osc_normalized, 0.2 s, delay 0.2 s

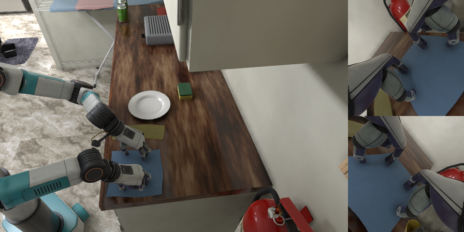R 543 312 18, 3 -3 -100, 51 86 -1, 55, tips 15 13 122, 23 82 123, 6 83 123, -9 31 78, -18 32 70. L 458 404 18, -4 3 -100, -90 -43 2, 55, tips 15 -13 122, 23 -82 123, 6 -83 123, -9 -32 78, -18 -32 70. Camera 897 81 785, -42 55 -72, 79 61 0

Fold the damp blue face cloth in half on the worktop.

[0.000, -0.006, -0.035, 0.000, 0.000, 0.000, -0.18, 0.000, 0.000, 0.000, 0.000, 0.000, 0.000, 0.000, 0.000, 0.000, 0.000, 0.000, 0.000, 0.000, 0.000, 0.000, 0.001, 0.000, -0.031, 0.000, 0.000, 0.000, -0.17, 0.000, 0.000, 0.000, 0.000, 0.000, 0.000, 0.000, 0.000, 0.000, 0.000, 0.000, 0.000, 0.000, 0.000, 0.000]
